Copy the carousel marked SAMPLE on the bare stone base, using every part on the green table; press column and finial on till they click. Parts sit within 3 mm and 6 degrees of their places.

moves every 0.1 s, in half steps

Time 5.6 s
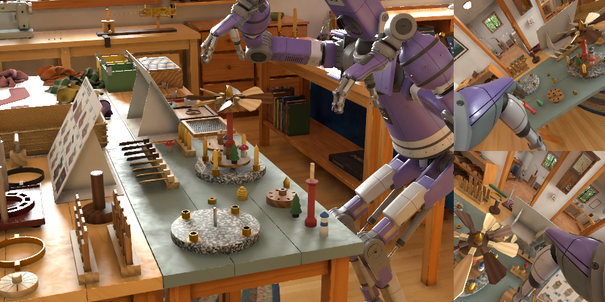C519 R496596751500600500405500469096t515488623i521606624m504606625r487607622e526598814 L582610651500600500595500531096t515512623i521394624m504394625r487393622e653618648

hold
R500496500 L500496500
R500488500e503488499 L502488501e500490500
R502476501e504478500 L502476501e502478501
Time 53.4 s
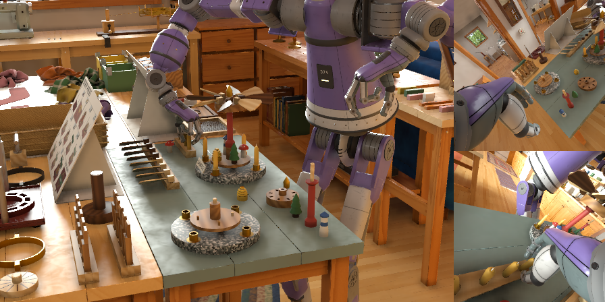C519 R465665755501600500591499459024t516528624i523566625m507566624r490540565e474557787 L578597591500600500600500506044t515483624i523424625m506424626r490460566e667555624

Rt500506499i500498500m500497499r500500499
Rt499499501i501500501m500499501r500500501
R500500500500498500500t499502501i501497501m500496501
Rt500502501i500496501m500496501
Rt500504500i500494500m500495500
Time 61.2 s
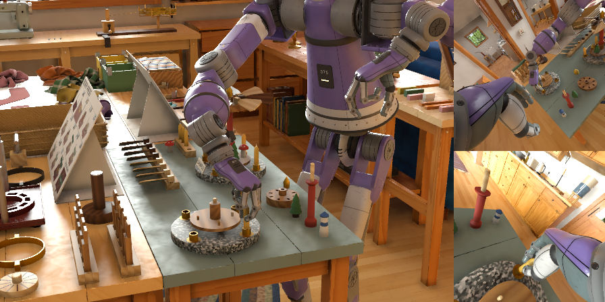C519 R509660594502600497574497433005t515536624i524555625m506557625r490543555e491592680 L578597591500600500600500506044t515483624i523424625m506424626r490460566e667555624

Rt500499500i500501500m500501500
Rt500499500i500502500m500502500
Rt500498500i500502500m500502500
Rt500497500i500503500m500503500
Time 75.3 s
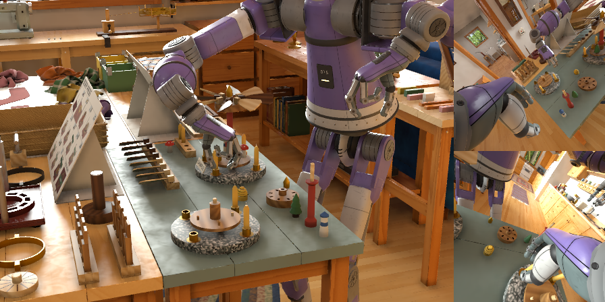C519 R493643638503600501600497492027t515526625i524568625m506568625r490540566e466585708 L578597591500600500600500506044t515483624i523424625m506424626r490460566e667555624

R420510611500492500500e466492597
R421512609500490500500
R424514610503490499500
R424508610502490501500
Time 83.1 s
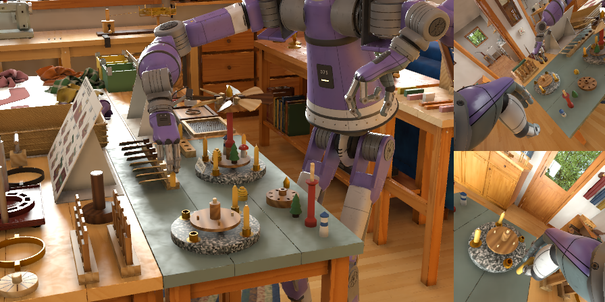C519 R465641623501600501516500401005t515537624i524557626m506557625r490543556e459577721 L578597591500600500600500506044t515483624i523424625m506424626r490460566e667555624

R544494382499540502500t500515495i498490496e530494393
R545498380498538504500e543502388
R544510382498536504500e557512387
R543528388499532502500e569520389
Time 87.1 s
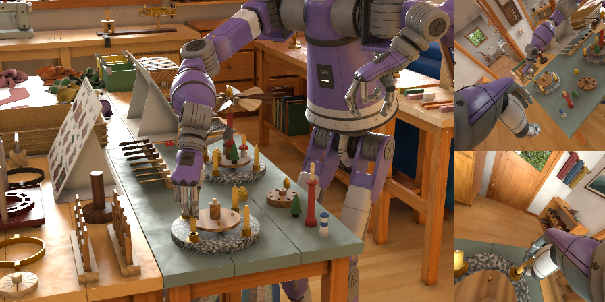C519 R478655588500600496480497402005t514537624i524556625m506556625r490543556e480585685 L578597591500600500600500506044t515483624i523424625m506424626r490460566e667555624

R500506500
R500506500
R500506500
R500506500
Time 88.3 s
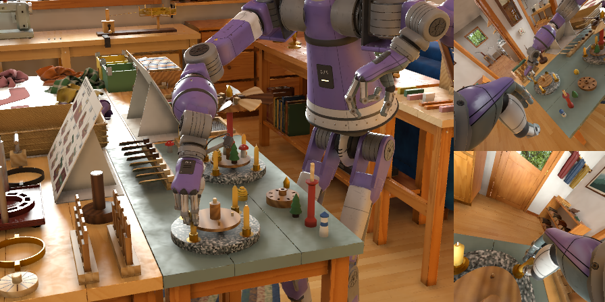C519 R478660588500600497480497402005t514537624i524556625m506556625r490543556e483588684 L578597591500600500600500506044t515483624i523424625m506424626r490460566e667555624

hold
hold
Rt501508498i499495499m500497499
Rt500499500i500499500m500499500
Ri500501500m500501500
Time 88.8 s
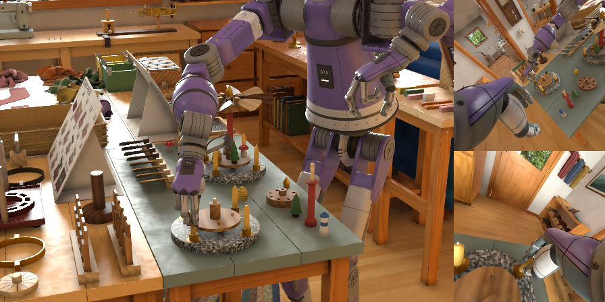C519 R479660588500600496480496402006t514536624i524557626m506557625r490543556e483588684 L578597591500600500600500506044t515483624i523424625m506424626r490460566e667555624

Rt500499500i500502500m500502500
Rt500499500i500503500m500503500
Rt500498500i500503500m500503500
Ri500503500r500499503
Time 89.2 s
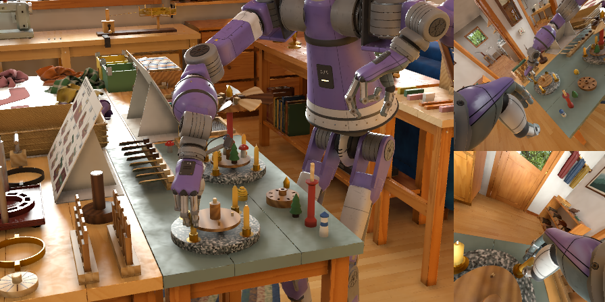C519 R478660588500600497480497402011t514534624i524560626m506559625r490543556e483588684 L578597591500600500600500506044t515483624i523424625m506424626r490460566e667555624

R500490500t501495500i500505500m500505500r500498505
R500476500t501490500i500510500m500510500r500499505
R500464500t501485500i500514500m500515500r500499506
R500460500t500487500i500513500m500513500r500499505
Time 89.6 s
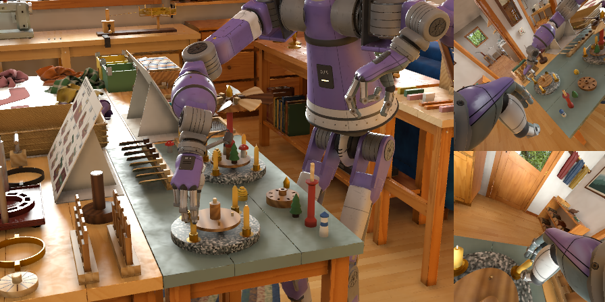C519 R478656588500600496480496402031t515524625i524570626m506570625r490541562e481586685 L578597591500600500600500506044t515483624i523424625m506424626r490460566e667555624

R500454504r500499504
R497450512500502500500
R492444536500508500500e454468538
R483440569501514498500
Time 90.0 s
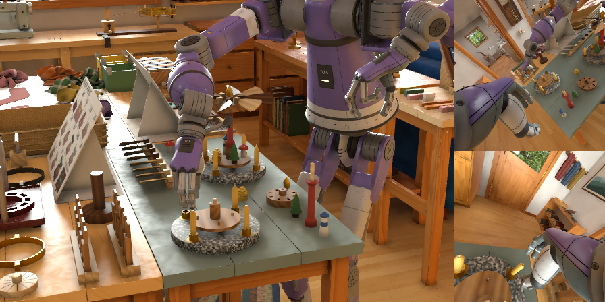C519 R478646591500600496478496403046t515516624i524578626m506577625r490540566e475581690 L578597591500600500600500506044t515483624i523424625m506424626r490460566e667555624

R476446599501522498500
R472462617503526499500
R471474623503528499500
R471480628503530499500e460488609
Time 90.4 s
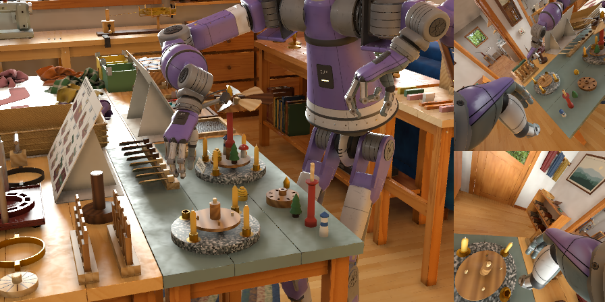C519 R472636614499600496461496408047t515516624i524578626m506578625r490540566e462578711 L578597591500600500600500506044t515483624i523424625m506424626r490460566e667555624

R471488625503532499500e471486606
R467490628503536499500e479486607
R465494627503538499500e487488604
R461496627503540499500
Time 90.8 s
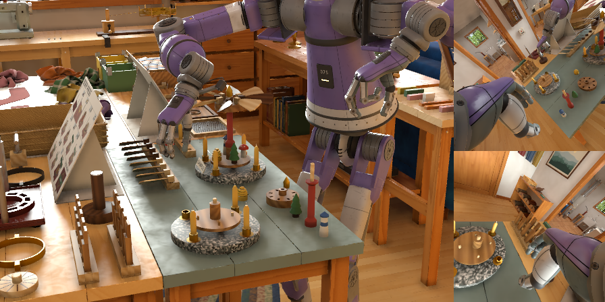C519 R465634640499600496439496421047t515516624i524578626m506578625r490540566e457575733 L578597591500600500600500506044t515483624i523424625m506424626r490460566e667555624

R458498628503540499500
R457500626503540499500
R454504627503542499500
R453508624503544497500
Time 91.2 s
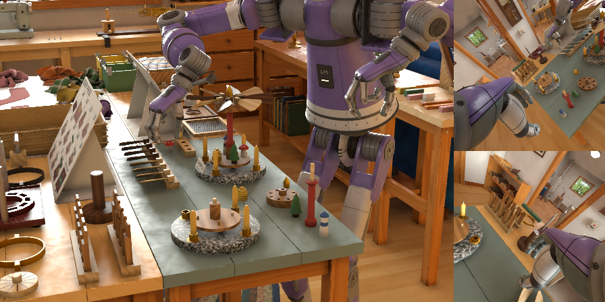C519 R456633666498600497419497442047t515516624i524578626m506578625r490540566e459572755 L578597591500600500600500506044t515483624i523424625m506424626r490460566e667555624

R454508622503542499500
R455510625503542499500
R463510626503542499500
R471510628503542499500
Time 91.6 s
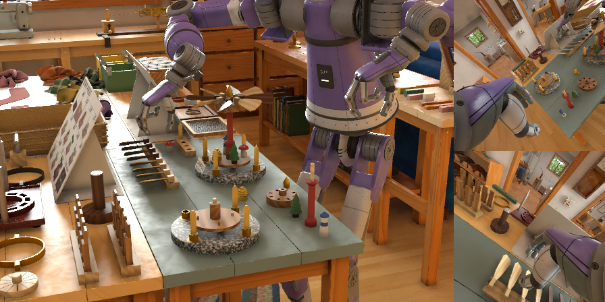C519 R447635692499600499405499469047t515516624i524578626m506578625r490540566e465565773 L578597591500600500600500506044t515483624i523424625m506424626r490460566e667555624

R479510631503542499500
R488510627500540500500
R495512630500540500500
R503512631501538498500e556452559
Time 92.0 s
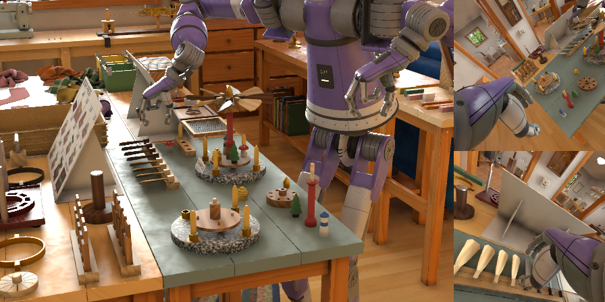C519 R444637719499600499400499498047t515516624i524578626m506578625r490540566e475555788 L578597591500600500600500506044t515483624i523424625m506424626r490460566e667555624

R508512630501536498500e561458555
R513514629501536498500e561458548
R517526625503532499500e551460537
R517538625503530499500e543468526
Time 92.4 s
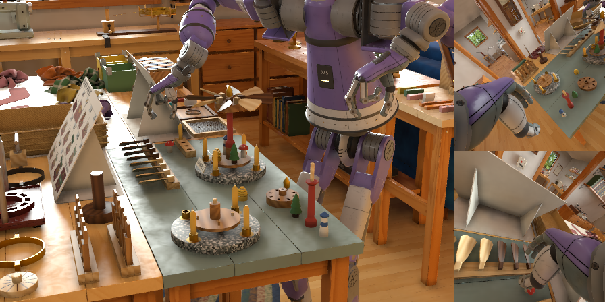C519 R447641746500600500403500523047t515516624i524578626m506578625r490540566e487546798 L578597591500600500600500506044t515483624i523424625m506424626r490460566e667555624

R515556611500526500500e524486515
R512572589500524500500
R507574561500518500500
R504564530501510498500
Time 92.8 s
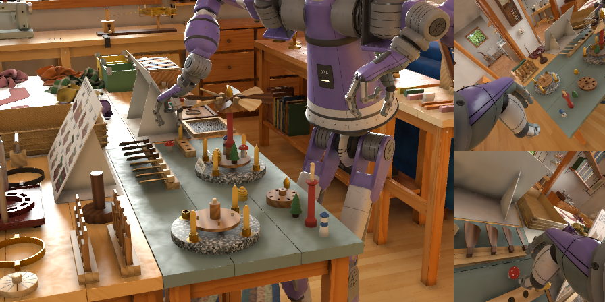C519 R449654765500600499408500539047t515516624i524578626m506578625r490540566e488547799 L578597591500600500600500506044t515483624i523424625m506424626r490460566e667555624

R503552512
R501538503502502501500
R500524500
hold
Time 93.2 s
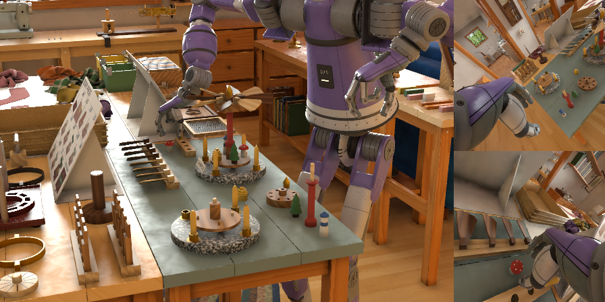C519 R450663767500600500409500541047t515516624i524578626m506578625r490540566e483552795 L578597591500600500600500506044t515483624i523424625m506424626r490460566e667555624

hold
R500500500
hold
hold
R496514489
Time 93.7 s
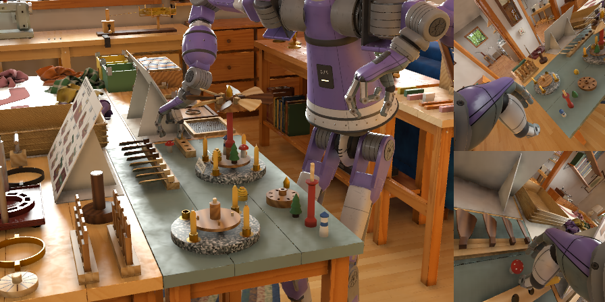C519 R449663767500600500409500541047t515516624i524578626m506578625r490540566e483552795 L578597591500600500600500506044t515483624i523424625m506424626r490460566e667555624

R494526480500498500500
R495534482
R499532493
R501520498
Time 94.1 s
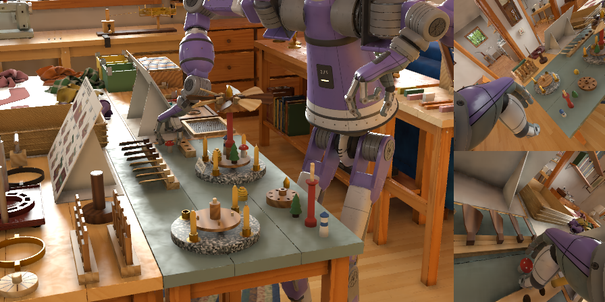C519 R449670764500600500409500540047t515516624i524578626m506578625r490540566e478557791 L578597591500600500600500506044t515483624i523424625m506424626r490460566e667555624

hold
hold
R500500500t500504500i500497500m501498500
Rt500510500i500491500m501492500
Rt500513500i500487500m500488500
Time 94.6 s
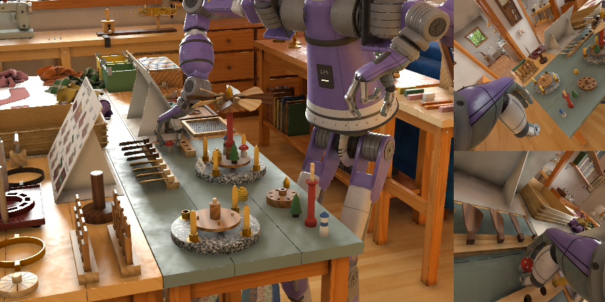C519 R449670764500600500409500540035t515522625i524572626m507573625r490540566e477558790 L578597591500600500600500506044t515483624i523424625m506424626r490460566e667555624

Rt500512500i500487500m500488500
Rt500511500i500487500m500488500
Rt500502499i499498499m500500499
Rt501508497i498498498m500499498r500500499
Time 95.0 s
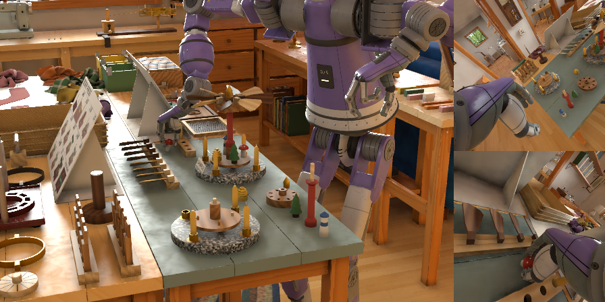C519 R449670764500600500409500540020t515529625i524563626m507565625r490540566e477558791 L578597591500600500600500506044t515483624i523424625m506424626r490460566e667555624

Rt501514496i498493497m499493497r500500497
Rt501510498i499492499m500492499
Rr500500497
Rm500493498r500500497
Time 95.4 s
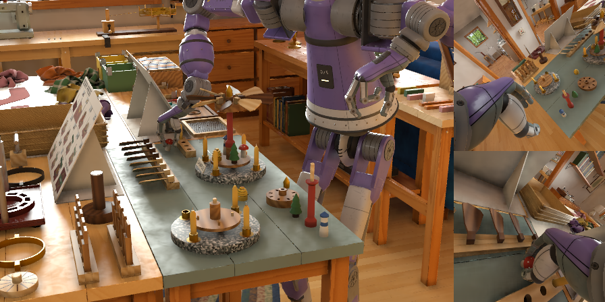C519 R449670764500600500409500540018t515529625i524561626m507564626r490540562e477558790 L578597591500600500600500506044t515483624i523424625m506424626r490460566e667555624

Rt501510498i500496499
Rr500501497
hold
Rr500501497
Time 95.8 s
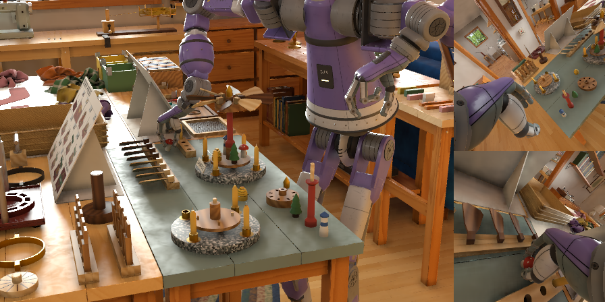C519 R449670764500600500409500540018t515529625i524560626m506564626r490541559e477558790 L578597591500600500600500506044t515483624i523424625m506424626r490460566e667555624

R500496500
R500482500t500511497r500501498
R498464499t500512497
R498442495r500501499
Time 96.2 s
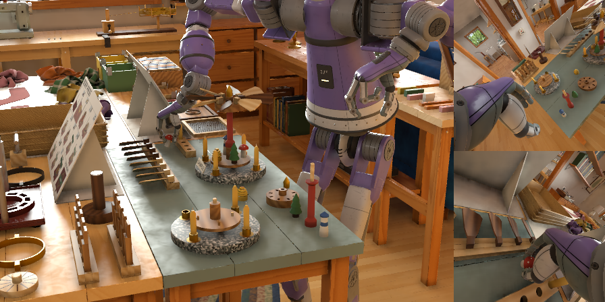C519 R448665764500600500409500540018t514530625i524560626m506564626r490542556e479555793 L578597591500600500600500506044t515483624i523424625m506424626r490460566e667555624

R494422484t501512497i499496499m500493497r500501499
R484410459
R470408431t502513497i499495499m499492497e518488513
R459430404i499495498
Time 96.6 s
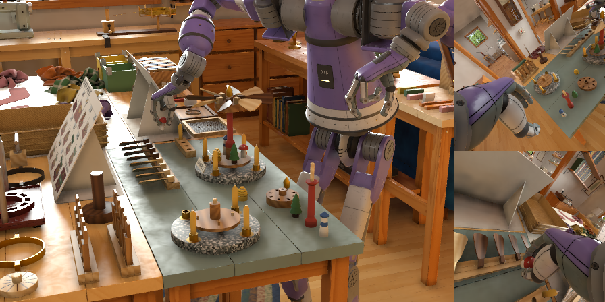C519 R444647754500600500409500541017t514530625i524560626m506564626r490543556e486549797 L578597591500600500600500506044t515483624i523424625m506424626r490460566e667555624

R455456389500498500500
R459476375500494500500t501513496m500491496
R468484370500488500500
R483488366500476500500m500492496
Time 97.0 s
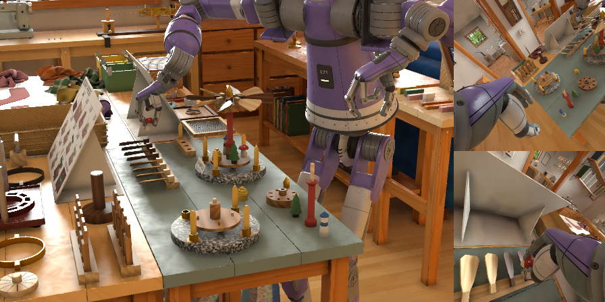C519 R437642727500600500406500534016t515531624i524560625m506564626r490543556e474557787 L578597591500600500600500506044t515483624i523424625m506424626r490460566e667555624

R496490366500462500500
R509492367500450500500
R517490364499442502500
R526492369497438501500e470520437
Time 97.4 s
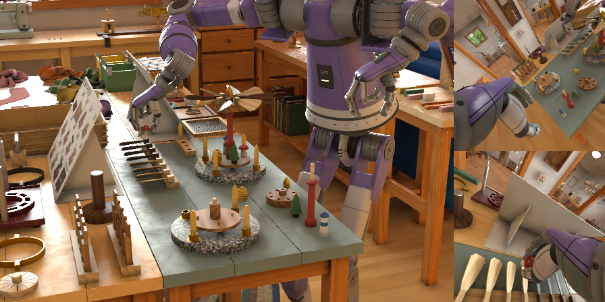C519 R439640699500600501400500499016t515531624i524560625m506564626r490543556e465565773 L578597591500600500600500506044t515483624i523424625m506424626r490460566e667555624

R531494371498436499500e472514441
R536494369500432500500e474514437
R540496371500430500500t500512497i499496499e478516433
R543498374498430499500e481514432
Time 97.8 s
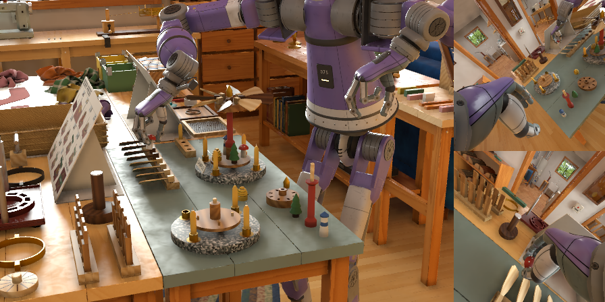C519 R447639672500600501413500451016t514531624i524560625m506564626r490543556e459568759 L578597591500600500600500506044t515483624i523424625m506424626r490460566e667555624

R546500372498430499500e483512424
R548504377498436499500e486512421
R551504376497438501500e491510410
R555510378498442499500e496512403
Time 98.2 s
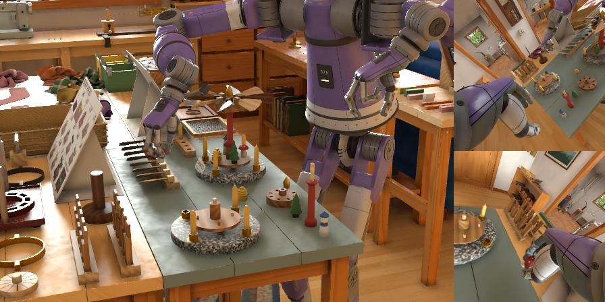C519 R457639646499600501444500417016t514531624i524560625m506564626r490543556e456571741 L578597591500600500600500506044t515483624i523424625m506424626r490460566e667555624

R556512378498450499500e504512396
R560518385498464499500e512516393
R565522383498474499500e522520387
R563530388500486500500e534526388
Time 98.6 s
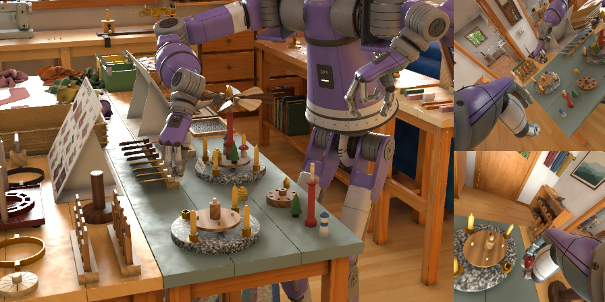C519 R470643622500600500466500406016t514531624i524560625m506564626r490543556e459574718 L578597591500600500600500506044t515483624i523424625m506424626r490460566e667555624

R561532392e544530390
R551538414e546532411
R535544439e540532437
R519540465e530526463
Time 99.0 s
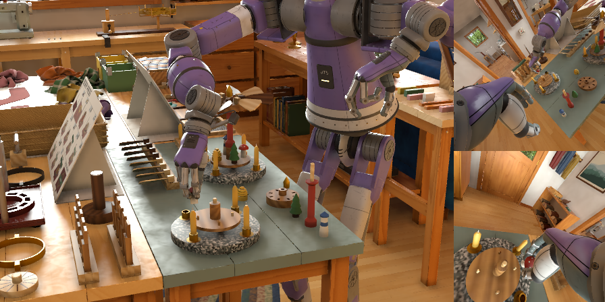C519 R480651605500600501468501405016t514531624i524560625m506564626r490543556e468580699 L578597591500600500600500506044t515483624i523424625m506424626r490460566e667555624

R509538486e518522484
R501522498
hold
hold
hold
